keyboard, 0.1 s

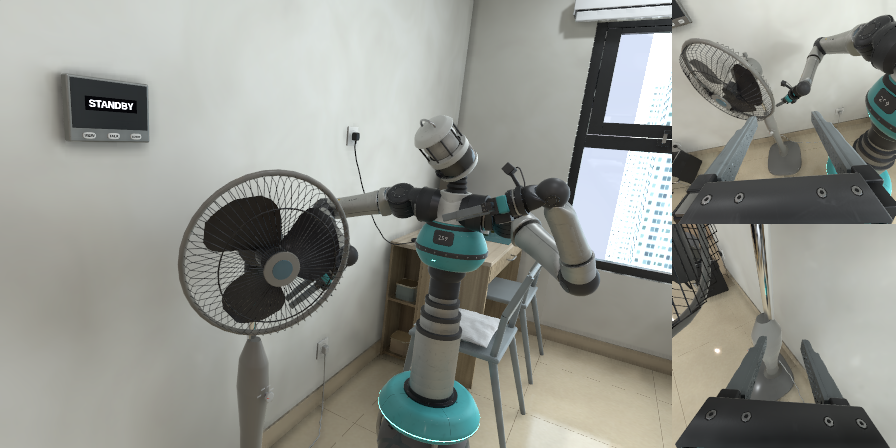R -102 538 1264, -74 63 -25, -31 2 95, 50. L 312 196 1057, -77 39 51, 59 12 80, 80. Camera 1310, 2 22 98, 100 -7 0

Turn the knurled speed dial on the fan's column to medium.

R> f8 L> f7
